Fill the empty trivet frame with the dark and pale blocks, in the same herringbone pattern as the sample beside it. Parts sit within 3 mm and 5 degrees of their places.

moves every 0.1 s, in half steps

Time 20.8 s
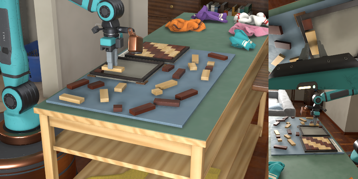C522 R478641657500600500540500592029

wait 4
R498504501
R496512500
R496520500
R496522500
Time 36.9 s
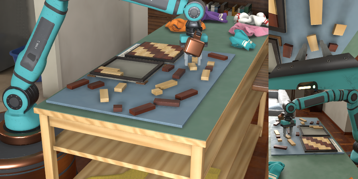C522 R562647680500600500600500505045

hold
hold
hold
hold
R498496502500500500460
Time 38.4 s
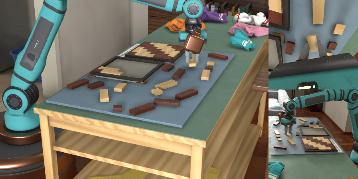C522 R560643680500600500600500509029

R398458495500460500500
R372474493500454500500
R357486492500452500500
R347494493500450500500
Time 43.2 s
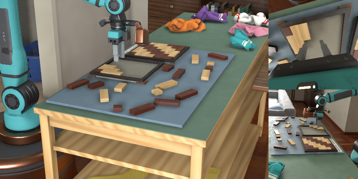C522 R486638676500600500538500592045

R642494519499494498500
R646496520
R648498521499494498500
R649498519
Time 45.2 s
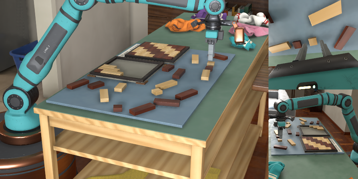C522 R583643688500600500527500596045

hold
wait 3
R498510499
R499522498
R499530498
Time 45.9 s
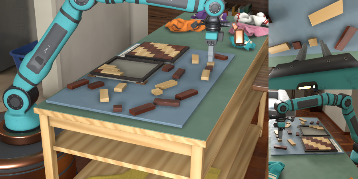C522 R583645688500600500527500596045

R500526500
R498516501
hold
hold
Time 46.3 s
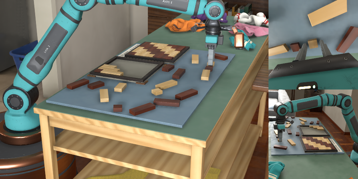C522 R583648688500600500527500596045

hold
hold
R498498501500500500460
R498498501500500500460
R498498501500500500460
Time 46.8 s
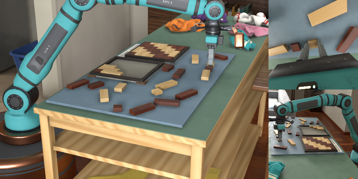C522 R583648688500600500527500596029

R498496501500500500490
R498496499499500498490
R498496499499500498490
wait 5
R498484501
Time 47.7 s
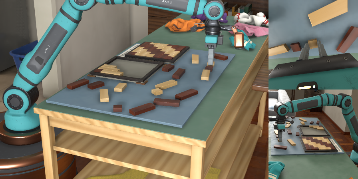C522 R583648688500600500527500596029

R496470501
R479454500
R458446499
R426450496500502500500
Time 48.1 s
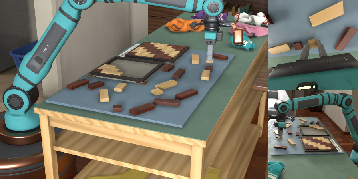C522 R581643688501600500527500596029

R401460495500504500500
R377474494
R361486495501506502500
R352494495
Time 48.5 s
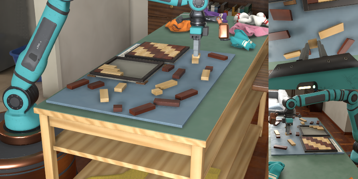C522 R564638687501600500529500596029

R347496493499506503500
R346496492
R346496493498504501500
R346496494500504500500
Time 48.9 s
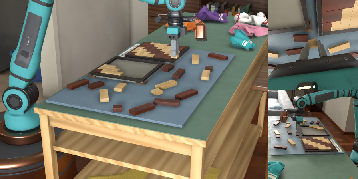C522 R540638686500600500532500595029

R346498495500506500500
R346498494
R347498492500506500500
R347498494
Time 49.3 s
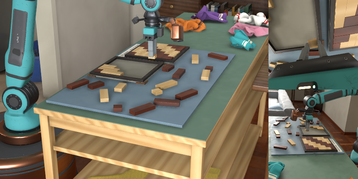C522 R516638685501600500534500594029

R347498495501504502500
R346498494501504502500
R348500494501506502500
R360504494
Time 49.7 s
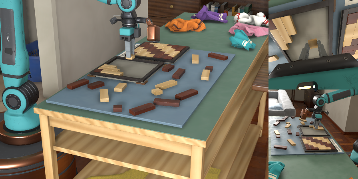C522 R492638684500600501537499593029

R377510495498506501500
R405514496
R429516497
R458510498
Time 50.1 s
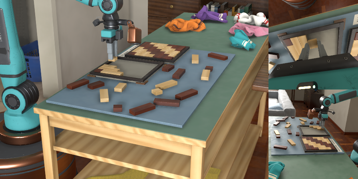C522 R475640683500600500539500592029

hold
R492500501
hold
hold
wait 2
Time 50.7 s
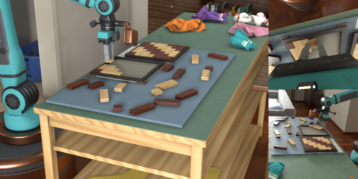C522 R473641683500600500539500592029

hold
R498506501500502500500
R500512500
R500520500
R498522501
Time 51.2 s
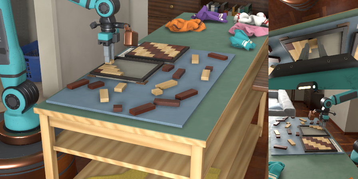C522 R473643683500600500540500592029

R493518499
R488512498
hold
R493500499
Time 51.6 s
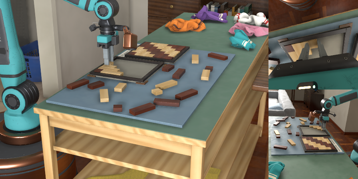C522 R472645683500600500540500592029

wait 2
R497498499
R498498501
R500498500
R500498500500500500500
hold
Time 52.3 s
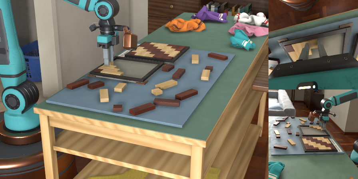C522 R472645683500600500540500592029

hold
hold
R498498501500500500516
hold
hold
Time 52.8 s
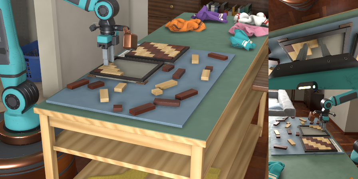C522 R472645683500600500540500592041

hold
R498492501
R498482501
R503470492
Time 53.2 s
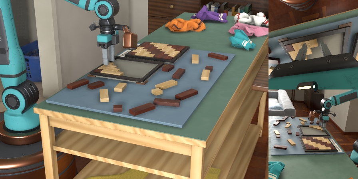C522 R472644683500600500540500592045

R511462475500498500500
R527464451500496500500
R542470427500494500500
R555480405500494500500
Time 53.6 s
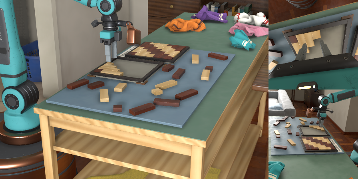C522 R477639675500600500538500592045

R567490385500494500500
R571494374500494500500
R575498369500494500500
R575498368498494501500
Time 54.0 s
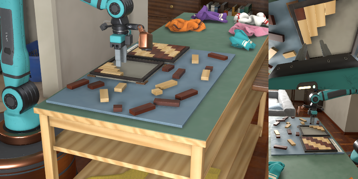C522 R488638656500600501535499594045

R576498366497492499500
R577498367497492499500
R575498367497492499500
R575498368500494500500
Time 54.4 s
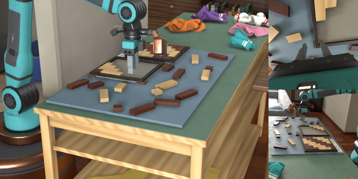C522 R500638635500600500531500595045

R576498367500494500500
R577498368500494500500
R576498367497492499500
R575500368498492499500
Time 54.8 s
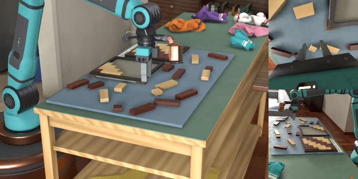C522 R513638613500600501528499596045

R576502369498492499500
R573506375
R565512387498494501500
R552516408498494501500
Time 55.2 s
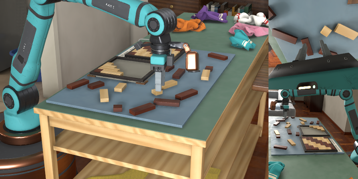C522 R523639596500600500525500597045

R540520432
R526518455500496498500
hold
R504504491
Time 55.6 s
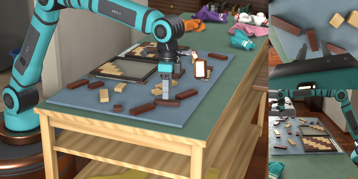C522 R528643586500600500522500597045

hold
hold
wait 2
R499496504
hold
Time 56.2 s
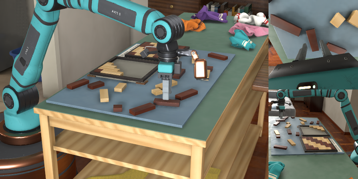C522 R528643586500600500522500598045

hold
hold
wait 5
R498508500
R498520500
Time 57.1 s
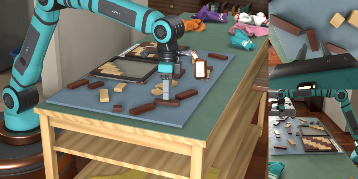C522 R529643586500600500522500598045

R498528500
R498526502
R498516502
hold
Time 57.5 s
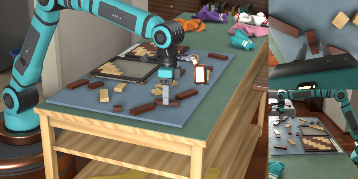C522 R529648586500600500522500598045

hold
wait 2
R498496502500500500460
R498496502500500500460
R498496502500500500460
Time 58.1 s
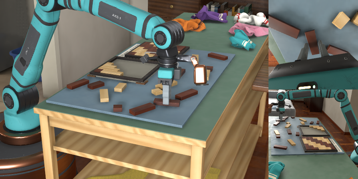C522 R528648586500600500522500598035

R498498502500500500471
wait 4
R498484502
R497468505500498500500
R490452519498492500500
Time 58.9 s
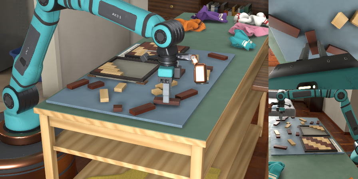C522 R528647586500600500522500598029

R482444539498482500500
R469450566500472500500
R458458590500462500500
R450474611500458500500
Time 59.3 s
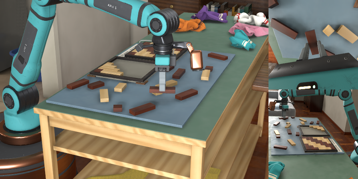C522 R524639596500600500507500600029

R444484628500456500500
R439492636500456500500
R436496638502456500500
R436496639502454500500
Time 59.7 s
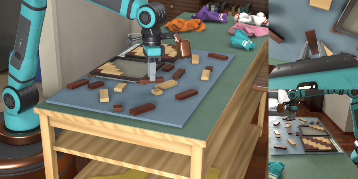C522 R515638617500600499482501598029

R437496638502454500500
R438496640502454500500
R437496640502456501500
R437498641500456500500
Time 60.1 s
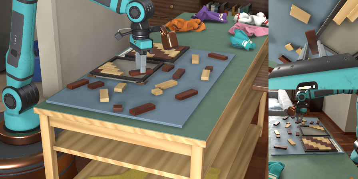C522 R505638638500600500458500591029

R436498640500456500500
R437498641500456500500
R436496639502454501500
R437496638503454499500
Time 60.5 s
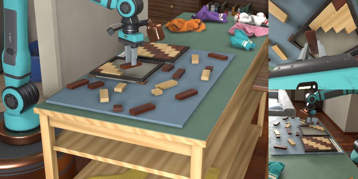C522 R495638660500600499437501578029

R438496639503454500500
R438498639503456500500
R438500638501456501500
R443506627501456501500
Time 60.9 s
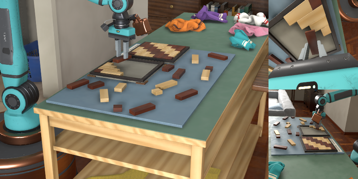C522 R486638682500600499420500560029

R451508611502456499500
R460514586502462499500
R473514563502470499500
R484510538
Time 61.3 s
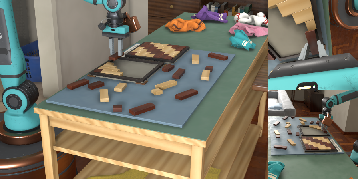C522 R480640696500600500409501543029

R492506520501490502500
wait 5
R497498499
hold
hold
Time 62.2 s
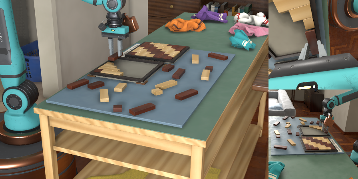C522 R479641697500600500408500540029

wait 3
R499504498
R500510496
R500514496
R499512498
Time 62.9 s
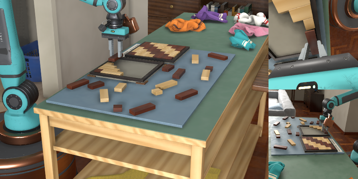C522 R479642697500600500408500540029

R497508497
R495502493
hold
hold
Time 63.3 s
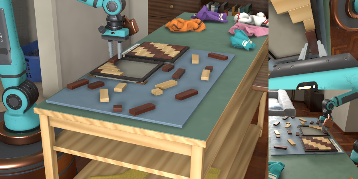C522 R479643696500600500408500540029

hold
R497500499497500499500
R498500501494500501500
R498502501493500503500
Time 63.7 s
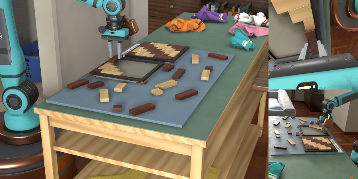C522 R479643696500600500408500540029

R498502501491500504500
R498502501493500503500
R498502501
R498502501500500500500
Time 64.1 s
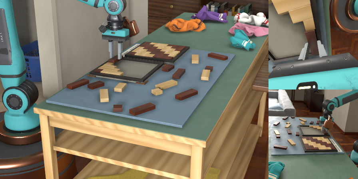C522 R479644696498600495408500540029

R500504500506500498500
R500508500509500496500
R497510499
R494508502506500498500
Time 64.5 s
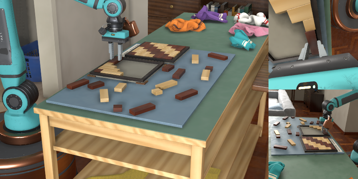C522 R479646696499600499408500540029

R490504502
hold
hold
R496498502
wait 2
R498498501
